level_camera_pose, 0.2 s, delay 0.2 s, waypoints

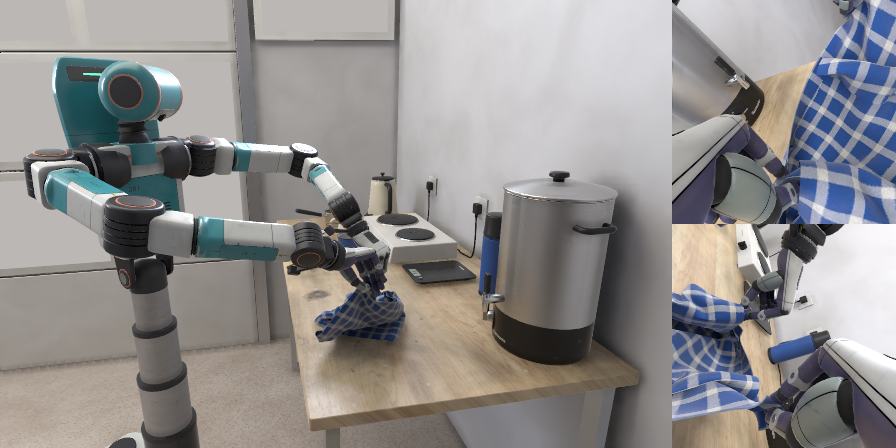R 74 417 907, 54 84 -1, 43 -26 86, 0, tips 18 43 122, 24 56 121, 4 48 123, -12 48 120, -28 49 106. L 97 482 1108, 1 100 0, -81 1 58, 0, tips 17 -47 121, 16 -60 122, 7 -34 72, -8 -28 64, -17 -31 57. Camera 1478, -1 28 96, 100 2 0
R519604477554584499543474586000t500500500i500500500m500500500r500500500l500500500 L524620527501600500419501558000t500500500i500500500m500500500r500500500l500500500

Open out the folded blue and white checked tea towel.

R516589471546589498553473580000t503533479i496479491m501490495r500501500 L520601539500600500418500557000t504471481i506529488m501501499r500500499l500500501
